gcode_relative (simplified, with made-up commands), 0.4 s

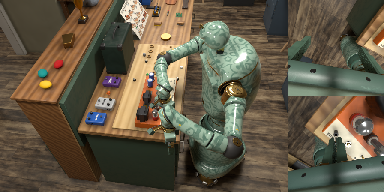R 424 144 943, 0 0 -100, 69 -72 0, 5. L 440 400 1043, 0 0 -100, 0 -100 0, 110. Base. Camera 530 1048 2079, 0 -68 -73, -99 8 -8

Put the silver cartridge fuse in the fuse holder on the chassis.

T1 G91 G1 X-0.9 Y0.1 Z-14.9 A0.0 B0.0 C0.0 S0.1
